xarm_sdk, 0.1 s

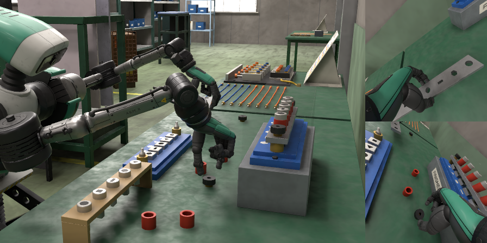R 714 -84 47, -1 -1 -100, 53 85 -1, 27, tips 15 18 124, 15 76 125, 6 43 74, -10 41 66, -22 39 59. L 576 430 71, 0 -1 -100, -99 -14 0, 38, tips 15 -21 124, 23 -74 126, 6 -74 125, -10 -41 56, -22 -41 51. Base. Camera 913 -1015 410, -26 93 -26, 96 28 0
right.set_servo_cartesian([713.6, -84.0, 47.3, -179.6, -0.1, 148.1])
right.set_gripper_position(238)
right.move_thumb(15.0, 17.8, 124.1)
right.move_index(14.7, 76.2, 125.0)
right.move_middle(6.0, 43.2, 74.3)
right.move_ring(-9.8, 40.7, 65.7)
right.move_little(-21.5, 39.1, 59.2)
left.set_servo_cartesian([576.4, 429.8, 71.4, 179.7, -0.8, -81.9])
left.set_gripper_position(338)
left.move_thumb(15.1, -20.5, 124.3)
left.move_index(23.3, -73.7, 125.6)
left.move_middle(5.7, -73.7, 125.1)
left.move_ring(-10.1, -41.4, 56.4)
left.move_little(-21.7, -41.1, 51.4)
base.move(0.0, 0.0, 0.0)

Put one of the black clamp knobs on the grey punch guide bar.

right.set_servo_cartesian([712.9, -84.7, 46.7, -179.6, -0.1, 148.1])
right.set_gripper_position(240)
right.move_thumb(15.1, 17.9, 124.1)
right.move_index(14.6, 76.7, 125.0)
right.move_middle(5.7, 43.5, 73.9)
right.move_little(-21.3, 39.1, 59.3)
left.set_servo_cartesian([572.0, 385.2, 92.9, 180.1, -0.4, -83.4])
left.set_gripper_position(206)
left.move_thumb(17.9, -50.7, 115.1)
left.move_index(22.5, -57.6, 121.3)
left.move_middle(5.4, -58.7, 120.0)
left.move_ring(-10.2, -43.4, 55.4)
left.move_little(-21.3, -41.3, 51.1)
